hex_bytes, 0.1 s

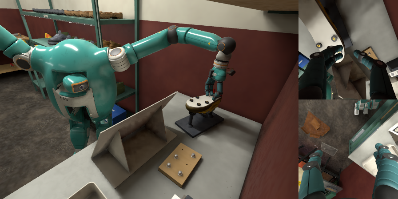R -673 132 438, 0 100 0, 100 0 7, 126, tips 0 -75 146, 12 74 147, -12 74 147. L 324 349 649, 0 100 0, 14 0 -99, 26, tips 0 22 145, 12 -21 146, -12 -21 146. Base. Camera 600, 2 51 86, 100 -4 0

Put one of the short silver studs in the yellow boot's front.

8008008008008008000008008008008008008008008008007598EF7FF80480383FCB2800800800800800800800800800800800800
